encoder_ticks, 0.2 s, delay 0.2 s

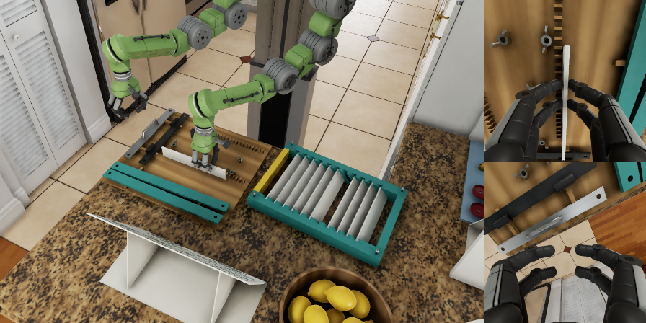R joints 20 -14 85 36 50 -135 55, 489 -349 113, 0 0 -100, 90 -43 0, 27, tips 18 -21 130, 18 22 131, -18 22 131, -18 -21 131. L joints -26 10 49 42 135 126 -18, 533 -19 52, 0 0 -100, 100 1 0, 3, tips 19 10 147, 18 -10 147, -18 -10 147, -18 10 147. Torso joints 838. Base. Camera 1348 476 1053, -63 -28 -72, -44 90 3
2278,1887,3011,2458,2620,515,2678,27,18,-21,130,18,22,131,-18,22,131,-18,-21,131,1756,2163,2609,2525,3586,3484,1840,3,19,10,147,18,-10,147,-18,-10,147,-18,10,147,838,0,0,2048

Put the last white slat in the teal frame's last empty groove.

2278,1886,3012,2458,2620,514,2678,27,18,-21,130,18,21,131,-18,21,130,-18,-21,131,1756,2162,2628,2522,3572,3506,1825,0,19,-5,140,18,10,137,-18,10,137,-18,-10,137,838,0,0,2048
